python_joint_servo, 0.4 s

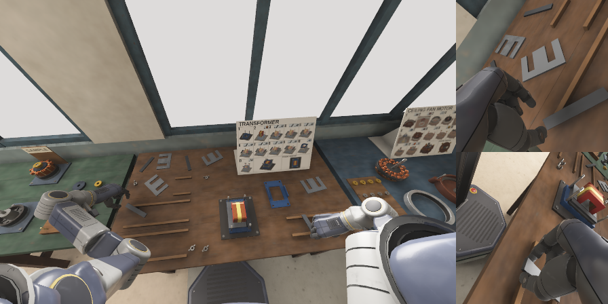R joints -59 -50 74 90 84 -91 -113, 213 -379 857, 0 0 -100, 2 100 0, 5, tips 15 33 124, 15 62 125, 7 45 63, -10 43 56, -22 42 51. L joints 33 26 23 72 27 -93 -83, 438 437 870, 0 0 -100, -85 52 0, 18, tips 15 -24 124, 15 -70 126, 6 -43 74, -10 -40 66, -21 -40 59. Torso joints 680. Base. Camera 109 -9 1541, 65 -7 -76, -10 -99 0
right.servo_j([-1.030, -0.880, 1.290, 1.568, 1.462, -1.595, -1.977])
right.gripper.move(0.005)
right.move_thumb(0.015, 0.033, 0.124)
right.move_index(0.015, 0.062, 0.125)
right.move_middle(0.007, 0.045, 0.063)
right.move_ring(-0.010, 0.043, 0.056)
right.move_little(-0.022, 0.042, 0.051)
left.servo_j([0.572, 0.451, 0.406, 1.261, 0.474, -1.617, -1.453])
left.gripper.move(0.018)
left.move_thumb(0.015, -0.024, 0.124)
left.move_index(0.015, -0.070, 0.126)
left.move_middle(0.006, -0.043, 0.074)
left.move_ring(-0.010, -0.040, 0.066)
left.move_little(-0.021, -0.040, 0.059)
torso.move(0.680)
base.move(0.000, 0.000, 0.000)

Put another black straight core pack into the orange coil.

right.servo_j([-1.068, -0.900, 1.339, 1.602, 1.491, -1.625, -1.923])
right.gripper.move(0.000)
right.move_thumb(0.016, 0.046, 0.120)
right.move_index(0.017, 0.049, 0.121)
right.move_ring(-0.010, 0.044, 0.056)
right.move_little(-0.021, 0.042, 0.051)
left.move_thumb(0.014, -0.024, 0.125)
left.move_ring(-0.010, -0.040, 0.065)
